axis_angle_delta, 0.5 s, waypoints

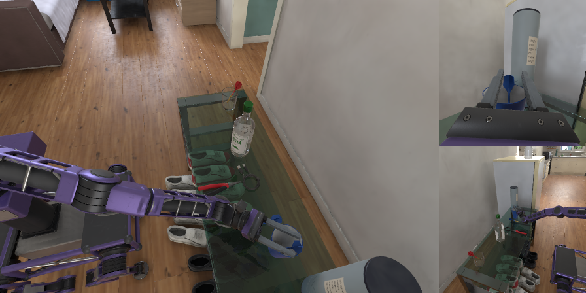R 804 -363 149, 68 -69 25, -71 -71 -4, 40. Camera 554 -433 753, 19 57 -80, 97 -25 4

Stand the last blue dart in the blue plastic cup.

position: -4.3 8.8 2.1; rotation: 0.07 0.69 0.72 24.6; gripper: 4.4
